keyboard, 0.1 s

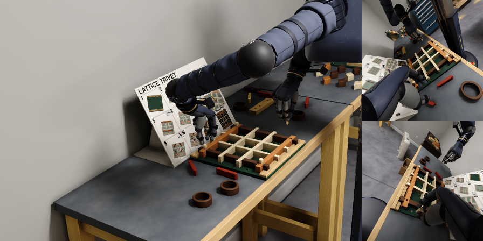R 343 764 1773, 0 100 0, -73 0 -68, 6, tips 15 36 124, 24 56 125, 6 57 126, -10 43 57, -22 42 51. L 37 724 1532, 0 100 0, -63 0 -78, 23, tips 15 -28 124, 24 -66 126, 6 -66 126, -10 -40 66, -21 -39 59. Base. Camera 866, -2 39 92, 100 6 0

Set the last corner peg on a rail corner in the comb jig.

R> f2 s13 q2 x6 little 1 -1 1
